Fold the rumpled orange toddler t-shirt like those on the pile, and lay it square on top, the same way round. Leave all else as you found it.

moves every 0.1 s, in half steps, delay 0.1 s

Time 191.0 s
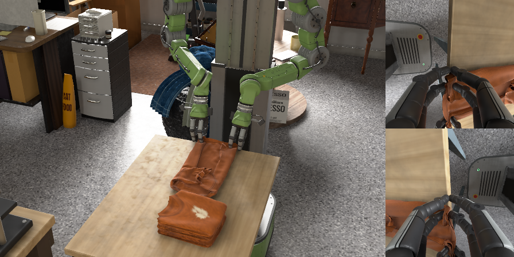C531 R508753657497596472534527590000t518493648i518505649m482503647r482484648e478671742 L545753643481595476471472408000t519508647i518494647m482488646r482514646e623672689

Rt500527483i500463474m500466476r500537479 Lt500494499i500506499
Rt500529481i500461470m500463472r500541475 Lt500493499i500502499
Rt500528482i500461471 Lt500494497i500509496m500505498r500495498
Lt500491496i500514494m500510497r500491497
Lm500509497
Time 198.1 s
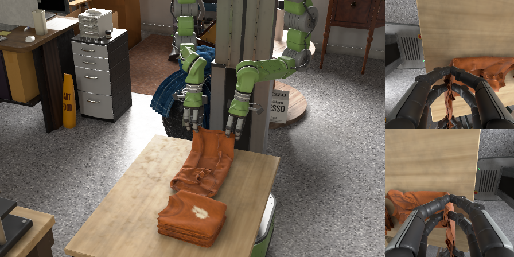C531 R502731640500598480534518592000t518495647i518504648m482502647r482486647e492675730 L540730626484598485470481407000t519505646i518496647m482493645r482509645e607676689

R482452443506498499500 L481448441506500499500
R481454439506498499500 L478454441508502498500e437510440
R480458433506500499500 L475462440507502496500e439508434
R478468429506500499500 L474470434505500497500
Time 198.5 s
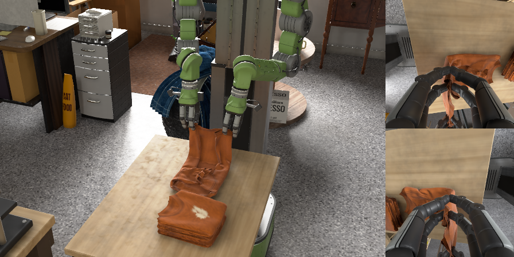C531 R498721627502599485533514593000t518495647i518504648m482502647r482486647e495677714 L536720614485598490469486406000t519505646i518496647m482493645r482509645e594678679

R477478427506500499500 L472478431505500497500
R475494428506500499500 L473494430506500499500
R476506430506500499500 L476506430506500499500
R476518433506500499500 L480518433505500497500
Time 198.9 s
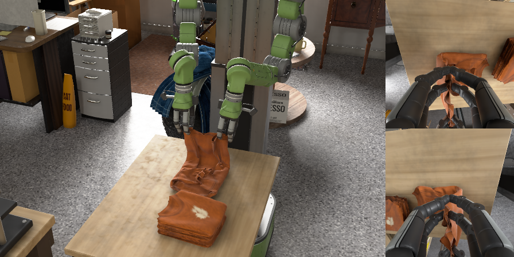C531 R493718612503599490533508594000t518495647i518504648m482502647r482486647e495675695 L530717599487599495468491406000t519505646i518496647m482493645r482509645e583677664

R477526435503500498500 L481526434503500498500
R478536441503500498500 L481534439503502498500
R482540448503500498500 L483538445503502498500
R484542451503500498500 L484540451504500500500
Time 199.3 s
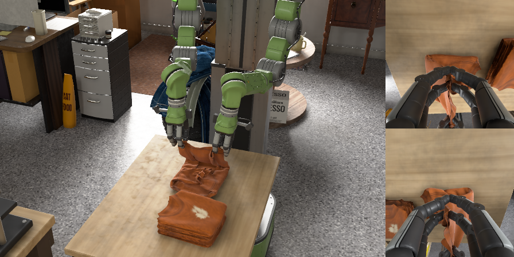C531 R488724598505600495533503594000t518495647i518504648m482502647r482486647e493673680 L526724585489599499467496406000t519505646i518496647m482493645r482509645e575675651

R486544454502500499500 L487542456504500500500
R487542459502500499500 L488542461502500499500
R487540463502500499500 L488542465502500499500
R487538468502500499500 L488540470502500499500
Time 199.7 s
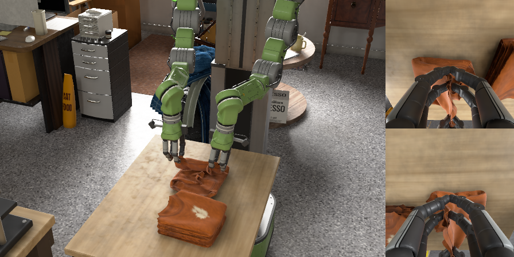C531 R485733588507600498533500594000t518495647i518504648m482502647r482486647e491671668 L523733575490599503467500406000t519505646i518496647m482493645r482509645e570672641

R491538473502500499500 L491538473502500499500
R493536476502500499500 L490536476
R494532478502500499500 L489532478500500500500
R494526483 L492528484502500499500
